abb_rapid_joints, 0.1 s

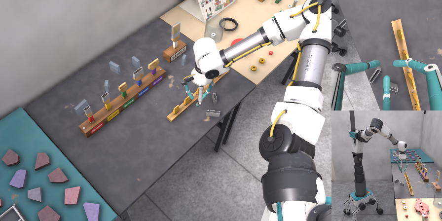R joints 39 121 -69 130 92 -53 99, 240 -583 118, 1 0 -100, 8 -100 0, 34, tips 0 -23 199, 20 12 199, -21 12 199. Torso joints 369. Base. Camera 307 160 1188, 5 -53 -84, -100 -10 0
MoveAbsJ [38.9,120.8,-69.5,130.1,92.0,-53.4,99.3], vmax, fine, tool0;
g_MoveTo 34.1;
Set_thumb [0.0,-23.4,199.1];
Set_index [20.0,11.6,199.0];
Set_middle [-20.6,12.0,199.2];
Set_torso [368.9];
Set_base [0.0,0.0,0.0];

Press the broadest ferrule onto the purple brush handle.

MoveAbsJ [39.3,126.5,-81.2,133.3,87.5,-44.1,99.1], vmax, fine, tool0;
g_MoveTo 33.9;
Set_thumb [0.0,-23.8,198.9];
Set_index [20.2,11.6,198.9];
Set_middle [-20.1,11.8,199.0];
Set_base [-0.2,-0.1,0.0];
